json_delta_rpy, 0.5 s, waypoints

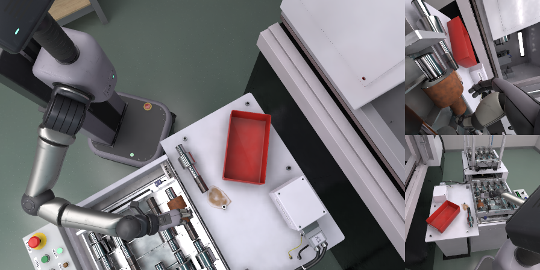R 462 -367 84, 40 -8 -91, 75 60 28, 48, tips 13 9 104, 20 70 106, 5 70 105, -9 34 55. Camera 518 -290 1120, -6 21 -98, 97 26 0

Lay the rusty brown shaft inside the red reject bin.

{"arm": {"position": {"x": 7.0, "y": 6.8, "z": -43.5}, "rotation": {"roll": 0.0, "pitch": -0.1, "yaw": -0.2}, "grip": 0.39, "thumb": {"thumb_x": 0.1, "thumb_y": 8.4, "thumb_z": 0.0}, "index": {"index_x": 0.0, "index_y": -9.5, "index_z": 0.0}, "middle": {"middle_x": 0.0, "middle_y": -9.8, "middle_z": 0.0}, "ring": {"ring_x": 0.0, "ring_y": 0.1, "ring_z": 0.0}}}
